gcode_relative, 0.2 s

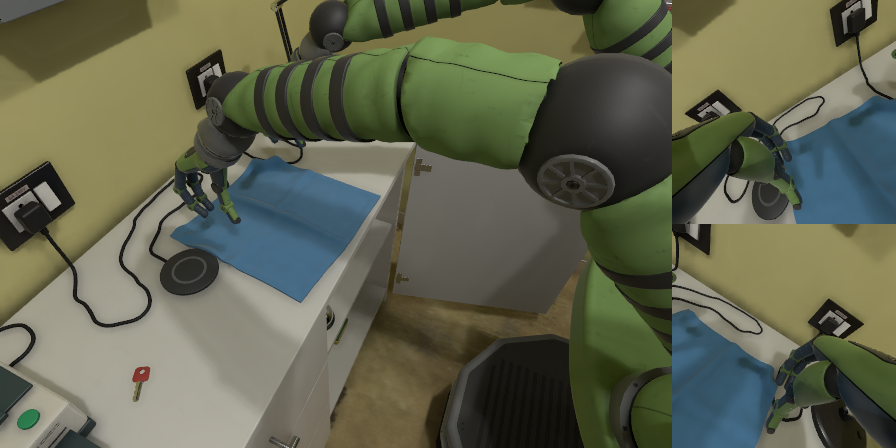R 803 -80 891, -5 0 -100, 100 0 -5, 42, tips 15 12 147, 23 69 144, 6 69 144. L 802 161 891, -5 0 -100, -100 -1 5, 42, tips 15 -12 146, 23 -70 144, 6 -70 144. Camera 412 539 1379, 29 -63 -72, -91 -41 0

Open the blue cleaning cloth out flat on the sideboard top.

T1 G91 G1 X-7.9 Y-0.6 Z3.7 A0.0 B0.5 C0.0 S42.3
T2 G91 G1 X-7.6 Y-0.2 Z2.1 A0.0 B0.5 C0.0 S42.0
